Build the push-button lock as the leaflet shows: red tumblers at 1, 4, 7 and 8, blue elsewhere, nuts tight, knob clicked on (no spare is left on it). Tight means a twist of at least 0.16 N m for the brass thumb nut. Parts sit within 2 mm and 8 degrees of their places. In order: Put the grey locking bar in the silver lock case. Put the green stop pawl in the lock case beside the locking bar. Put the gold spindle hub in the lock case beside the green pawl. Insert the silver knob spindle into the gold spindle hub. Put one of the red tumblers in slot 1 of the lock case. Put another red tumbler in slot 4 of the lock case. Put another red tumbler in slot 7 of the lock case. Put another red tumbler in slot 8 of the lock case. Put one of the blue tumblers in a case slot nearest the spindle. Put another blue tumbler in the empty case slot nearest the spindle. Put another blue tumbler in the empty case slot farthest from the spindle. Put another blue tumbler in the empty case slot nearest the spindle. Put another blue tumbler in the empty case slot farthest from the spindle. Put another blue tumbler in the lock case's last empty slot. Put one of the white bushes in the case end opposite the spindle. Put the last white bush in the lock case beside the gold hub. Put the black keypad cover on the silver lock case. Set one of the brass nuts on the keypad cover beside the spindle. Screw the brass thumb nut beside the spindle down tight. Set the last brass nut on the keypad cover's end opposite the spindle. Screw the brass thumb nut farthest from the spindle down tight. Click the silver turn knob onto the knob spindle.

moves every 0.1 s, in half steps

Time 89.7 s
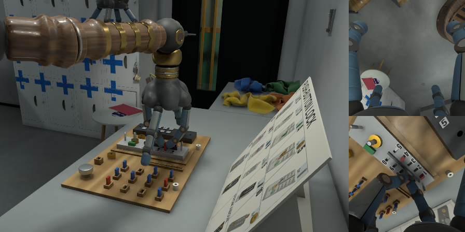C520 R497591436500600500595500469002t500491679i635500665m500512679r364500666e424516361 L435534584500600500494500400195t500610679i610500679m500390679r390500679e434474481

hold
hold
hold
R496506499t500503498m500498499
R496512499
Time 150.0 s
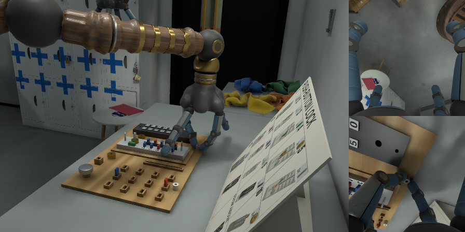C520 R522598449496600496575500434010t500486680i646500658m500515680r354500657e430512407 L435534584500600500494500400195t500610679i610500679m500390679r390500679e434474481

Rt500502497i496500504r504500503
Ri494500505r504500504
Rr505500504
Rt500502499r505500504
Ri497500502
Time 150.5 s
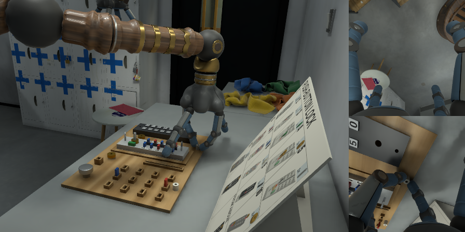C520 R522598449496600496575500434010t500485679i640500663m500515679r360500662e430512407 L435534584500600500494500400195t500610679i610500679m500390679r390500679e434474481

R493488497r503500502
R493474497
R490454490
R481434482500504500500
R472434474500524500500e507480440
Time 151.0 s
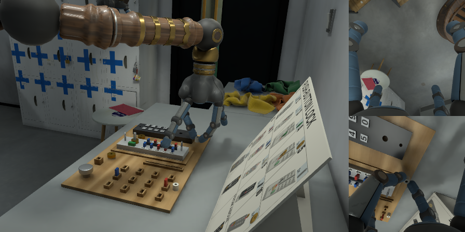C520 R520589447497600496574499433010t500485679i637500664m500515679r363500664e431509398 L435534584500600500494500400195t500610679i610500679m500390679r390500679e434474481

R469458470502554500500e503490442
R467480467502574502500e497504449
R467492467502582502500e495514452
R469498470502580502500e492520456
R469500470502570502500e492518458
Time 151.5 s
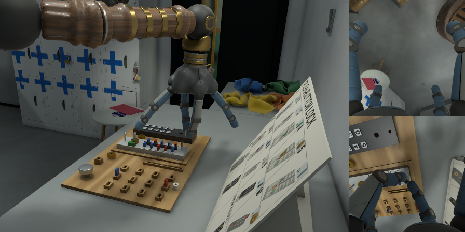C520 R512583440495600499518500402010t500485679i637500664m500515679r363500664e430510379 L435534584500600500494500400195t500610679i610500679m500390679r390500679e434474481

R472504474500552502500
R483506483500526500500
R489508492500508500500
R494506497500500502500
hold
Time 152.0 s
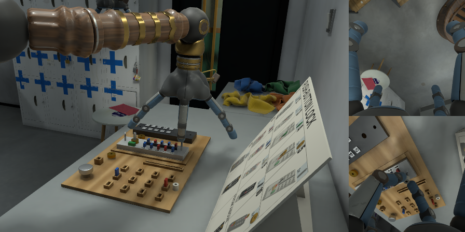C520 R508585436495600500493500400010t500485679i637500664m500515679r363500664e428513373 L435534584500600500494500400195t500610679i610500679m500390679r390500679e434474481

hold
hold
hold
hold
R500498500
hold
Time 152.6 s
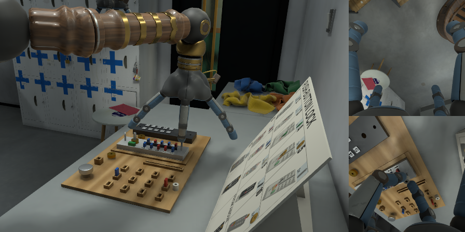C520 R509585436494600500494500400010t500485679i637500664m500515679r363500664e428513373 L435534584500600500494500400195t500610679i610500679m500390679r390500679e434474481

hold
hold
R498500500
R500500500
R500502500
hold
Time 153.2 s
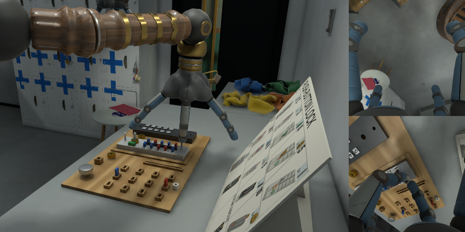C520 R509586436494600500494500400010t500485679i637500664m500515679r363500664e428513374 L435534584500600500494500400195t500610679i610500679m500390679r390500679e434474481

hold
hold
R496500497
R496502497
R496502499
hold
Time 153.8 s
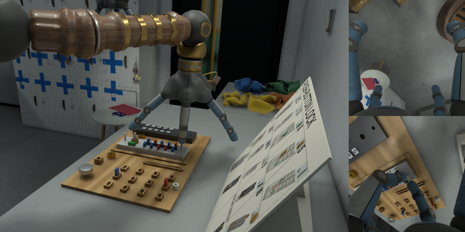C520 R509586436494600500494500400010t500485679i637500664m500515679r363500664e428514374 L435534584500600500494500400195t500610679i610500679m500390679r390500679e434474481

R498500500
hold
hold
hold
R496506499
R496514499
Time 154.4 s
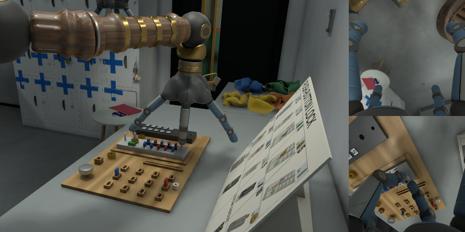C520 R509588436494600500494500400010t500485679i637500664m500515679r363500664e428514374 L435534584500600500494500400195t500610679i610500679m500390679r390500679e434474481

R496520497
R498520498
R498518500
R496514499
R496508499
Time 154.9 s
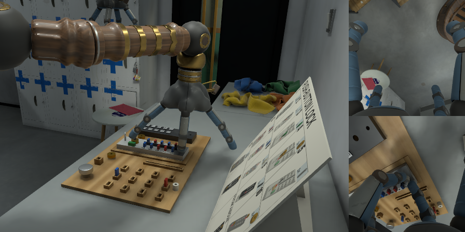C520 R509593436494600500494500400010t500485679i637500664m500515679r363500664e428517375 L435534584500600500494500400195t500610679i610500679m500390679r390500679e434474481

hold
hold
hold
Rt500499500i497500502m500501500r501500501
hold
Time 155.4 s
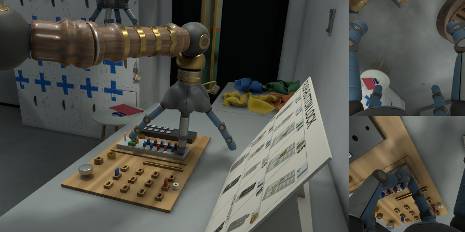C520 R509593436494600500494500400012t500484679i636500665m500515679r363500665e428517375 L435534584500600500494500400195t500610679i610500679m500390679r390500679e434474481

Rt500498500m500501500
Ri497500502m500501500
hold
Rt500499500i497500502m500501500
Rt500499500i497500502m500501500
Rt500499500
Rt500499500i497500502m500501500
Rt500499500m500501500
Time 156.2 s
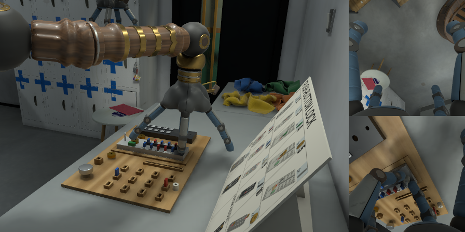C520 R509593436494600500494500400016t500482679i630500669m500517679r364500665e428517375 L435534584500600500494500400195t500610679i610500679m500390679r390500679e434474481

Rt500499500i497500502
Rt500499500m500501500
R498496498t500496500i488500506m500505500
R498482498t500497500i488500506m500505500
R497466495i488500506
R492450480500504498500i488500505e500478478
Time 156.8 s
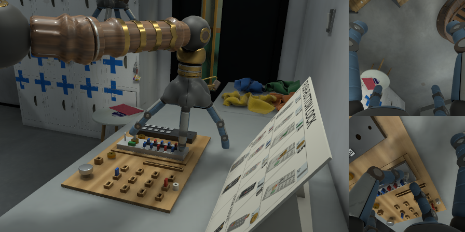C520 R509588435495600500493500400025t500478679i616500677m500522679r364500665e428516374 L435534584500600500494500400195t500610679i610500679m500390679r390500679e434474481

R486444457500510498500i488500505e494478454
R479462427499522496500i488500505e485490430
R472486407497534493500i487500504
R470500399498540491500i487500504
R472500399498542491500i487500503
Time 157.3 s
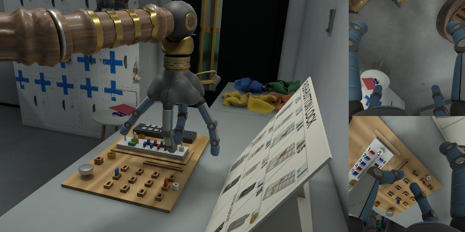C520 R503582413502600499466499406025t500478679i596500684m500523679r364500665e421516352 L435534584500600500494500400195t500610679i610500679m500390679r390500679e434474481

R472500407499536494500i488500502e461516428
R476504420499528496500e464510440
R485512448498514498500i493500501e478510467
R492520476i494500500
R497514493i495500500
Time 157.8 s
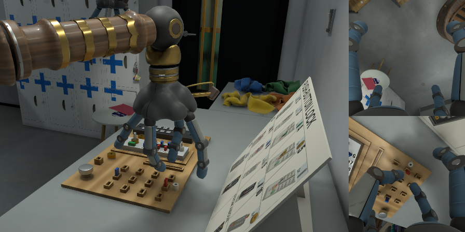C520 R499585398505600498451500413025t500478679i583500685m500523679r364500665e412520337 L435534584500600500494500400195t500610679i610500679m500390679r390500679e434474481

Ri496500500
R498498502i496500500
Ri496500500
R498500500i499500500
R509508498502498502500
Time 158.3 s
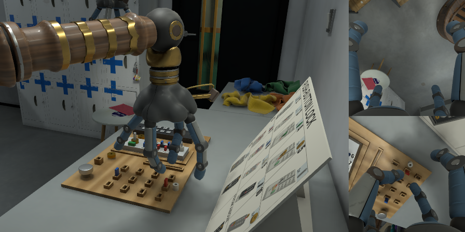C520 R499586398504600498451500413025t500478679i579500685m500523679r364500665e412520337 L435534584500600500494500400195t500610679i610500679m500390679r390500679e434474481

R519518495501496504500i500500499
R524526492503494505500i500500499
R521530494503494505500i499500500
R511534496i498500500
R503534496e507510516
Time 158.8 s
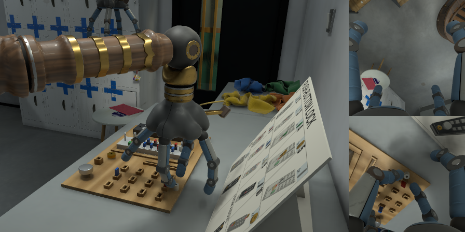C520 R505594396500600500455500411025t500478679i578500684m500523679r364500665e414522343 L436534584500600500494500400195t500610679i610500679m500390679r390500679e434474481

R498528500500500500500
R498518500i499500500
Ri499500500
hold
R498498502i499500500
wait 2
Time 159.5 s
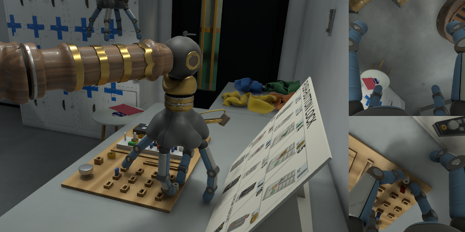C520 R505598396500600500455500411025t500478679i576500684m500523679r364500665e414524343 L435534584500600500494500400195t500610679i610500679m500390679r390500679e434474481

Ri499500500
hold
R498498502
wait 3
Rt500502500m500499500
Rm500497499
hold
Rt500502500m500497499
Rm500497499
Rt500502500
Rt500502500m500497499
Rm500497499
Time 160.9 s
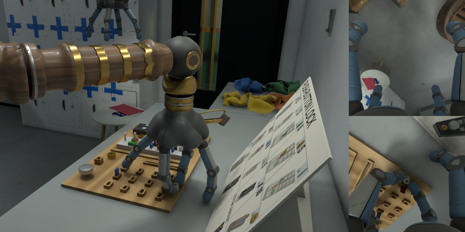C520 R505598396500600500455500411016t500482679i576500684m500518678r364500665e414524343 L435534584500600500494500400195t500610679i610500679m500390679r390500679e434474481

Rt500502500
Rm500497499
Rt500502500m500497499
hold
R498494502m500497499
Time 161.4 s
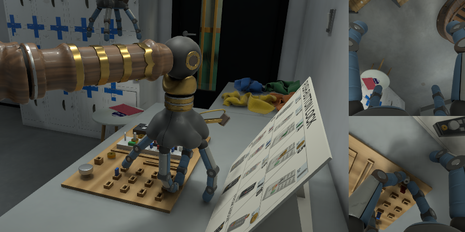C520 R505598396500600500455500411011t500484679i576500684m500515677r364500665e414524343 L435534584500600500494500400195t500610679i610500679m500390679r390500679e434474481

R498480502t500502499
R495464503t500503499
R487444514
R478432529500494500500e508472499
R465446548500464500500e510474502
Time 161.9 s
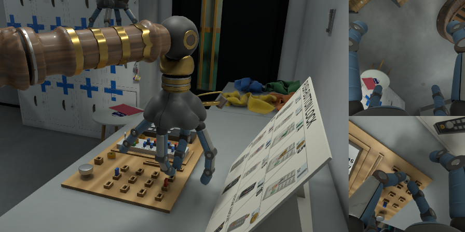C520 R503587400500600500456500410010t500485679i576500684m500514677r364500665e415520342 L435534584500600500494500400195t500610679i610500679m500390679r390500679e434474481

R454472563500432500500e509486508
R453490565500416500500e510492512
R458496559500412502500e510490514
R459500555500410502500e511492516
R462498552500410502500e511490516
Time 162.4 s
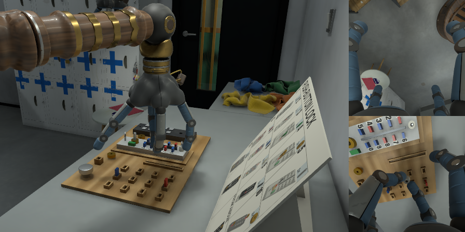C520 R491583416501600500531499405010t500485679i576500684m500514677r364500665e416516343 L435534584500600500494500400195t500610679i610500679m500390679r390500679e434474481

R463498548500410502500e511490516
R465498548500410500500e511490516
R465498548500410500500e511492518
R465498548502410502500e512492521
R465498548502412502500e512490521
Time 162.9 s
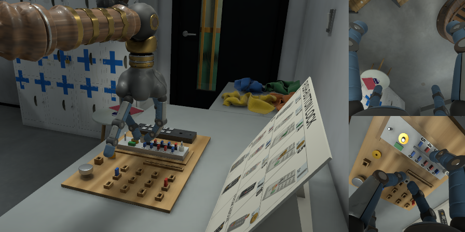C520 R482583430501600500592499462010t500485679i576500684m500514677r364500665e419513346 L435534584500600500494500400195t500610679i610500679m500390679r390500679e434474481

R462500550500412500500e514494525
R461498554500410500500e513494527
R459498555500412502500e515490529
R457498557500420502500e516490534
R457500555500430500500e514496533
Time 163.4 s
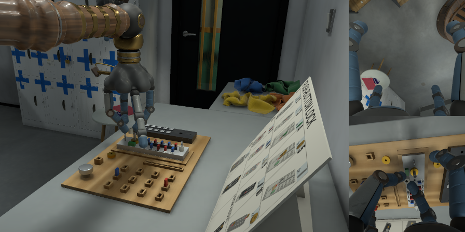C520 R472584445500600500591500542010t500485679i576500684m500514677r364500665e423510353 L435534584500600500494500400195t500610679i610500679m500390679r390500679e434474481

R471506537500458500500e510500524
R485510517502486500500e505506515
R493506505502498500500e501510506
hold
R498500500
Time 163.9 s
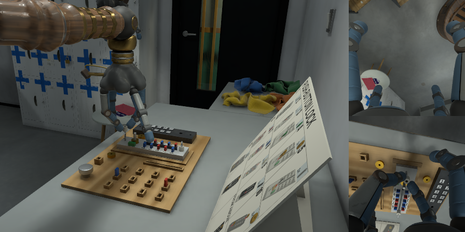C520 R468585450500600500580500559010t500485679i576500684m500514677r364500665e424510355 L435534584500600500494500400195t500610679i610500679m500390679r390500679e434474481

hold
hold
hold
R498498498498500502500
R498498498497500504500
hold
